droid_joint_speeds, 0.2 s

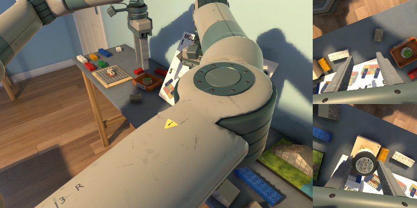R joints 98 -15 -88 50 -85 95 -141, 652 191 173, 1 0 -100, -43 90 -1, 58. L joints 115 66 -105 98 101 -97 31, 561 478 208, 0 0 -100, 0 100 0, 56. Torso joints 630. Camera 342 -256 559, 27 77 -58, 92 -38 -6

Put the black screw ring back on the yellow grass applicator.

[0.00, 0.00, 0.00, -0.01, 0.00, 0.00, -0.01, 0.62, 0.00, 0.00, 0.00, 0.00, 0.00, 0.00, 0.00, 0.56, 0.000]
